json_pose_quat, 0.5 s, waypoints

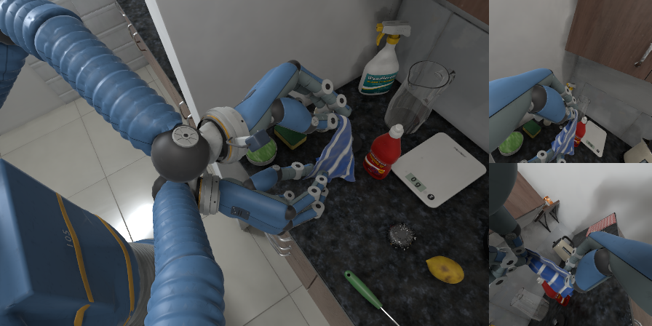R 725 -242 226, 95 9 -30, 9 -100 0, 8, tips 27 58 198, 42 91 200, 11 93 199, -18 65 106. L 780 -214 375, 68 -39 -61, -60 -78 -16, 0, tips 29 -68 198, 43 -87 201, 10 -80 199, -19 -69 90. Camera 488 -458 865, 17 46 -87, 85 -52 -10
{"right": {"position": [0.725, -0.242, 0.226], "rotation": [0.028, -0.805, -0.036, -0.592], "gripper": 0.008, "thumb": [0.027, 0.058, 0.198], "index": [0.042, 0.091, 0.200], "middle": [0.011, 0.093, 0.199], "ring": [-0.018, 0.065, 0.106]}, "left": {"position": [0.780, -0.214, 0.375], "rotation": [0.068, 0.839, -0.322, 0.433], "gripper": 0.000, "thumb": [0.029, -0.068, 0.198], "index": [0.043, -0.087, 0.201], "middle": [0.010, -0.080, 0.199], "ring": [-0.019, -0.069, 0.090]}}

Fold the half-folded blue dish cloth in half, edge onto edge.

{"right": {"position": [0.724, -0.242, 0.227], "rotation": [0.029, -0.805, -0.036, -0.591], "gripper": 0.000, "thumb": [0.026, 0.068, 0.198], "index": [0.042, 0.080, 0.200], "middle": [0.011, 0.084, 0.200]}, "left": {"rotation": [0.066, 0.837, -0.326, 0.434], "thumb": [0.031, -0.103, 0.184], "index": [0.038, -0.067, 0.193], "middle": [0.009, -0.065, 0.191]}}
